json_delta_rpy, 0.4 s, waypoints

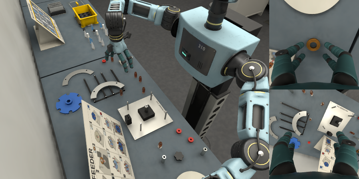R 399 -201 1151, 0 0 -100, -34 94 0, 112, tips 19 -66 131, 19 66 131, -19 66 131, -19 -66 131. L 549 415 897, 0 0 -100, 0 100 0, 51, tips 19 34 131, 19 -34 131, -19 -34 131, -19 33 131. Base. Camera 666 448 1753, -31 -57 -76, -87 49 -2

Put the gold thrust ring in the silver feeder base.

{"right": {"position": {"x": 0.6, "y": 0.0, "z": -0.2}, "rotation": {"roll": 0.0, "pitch": -0.1, "yaw": -0.7}}, "left": {"position": {"x": -0.1, "y": -0.7, "z": -3.6}, "rotation": {"roll": 0.1, "pitch": -0.1, "yaw": 0.0}, "grip": 0.47, "thumb": {"thumb_x": 0.0, "thumb_y": 0.4, "thumb_z": 0.0}, "index": {"index_x": 0.0, "index_y": -0.9, "index_z": 0.2}, "middle": {"middle_x": 0.0, "middle_y": -0.8, "middle_z": 0.2}, "ring": {"ring_x": 0.0, "ring_y": 0.4, "ring_z": 0.2}}, "base": {"forward": 0.2, "left": 0.2, "turn_left": 0.0}}
